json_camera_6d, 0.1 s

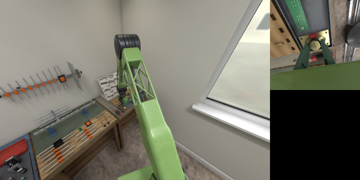R -132 179 1033, 0 82 57, 76 37 -54, 34. Base. Camera 760, 0 -83 -56
{"arm": {"position": [-0.132, 0.179, 1.033], "rotation": [0.649, -0.432, 0.626, 0.760, 0.365, -0.537], "gripper": 0.034}, "base": [0.000, 0.000, 0.000]}

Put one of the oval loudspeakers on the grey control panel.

{"arm": {"position": [-0.132, 0.179, 1.033], "rotation": [0.649, -0.432, 0.626, 0.760, 0.364, -0.538], "gripper": 0.045}, "base": [0.000, 0.000, 0.000]}
